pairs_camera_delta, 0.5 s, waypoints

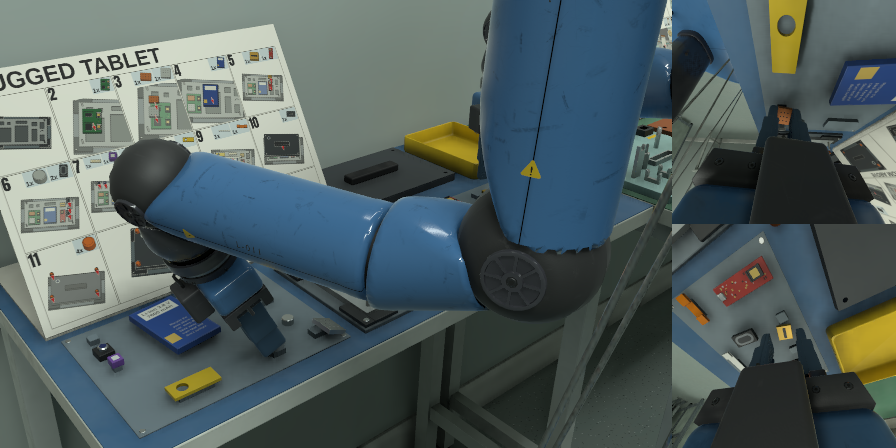R 244 -74 1147, 0 89 45, -37 -42 83, 34. L -77 114 781, 34 67 66, -54 -44 72, 19. Base. Camera 487, 0 -89 -45

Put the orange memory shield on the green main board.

R: position x=+0 y=+0 z=+0 | L: position x=+49 y=-56 z=+61 rotation rx=-10.4 ry=-7.9 rz=+7.7 grip=-19 | base forward=+0 left=+0 turn_left=+0.0
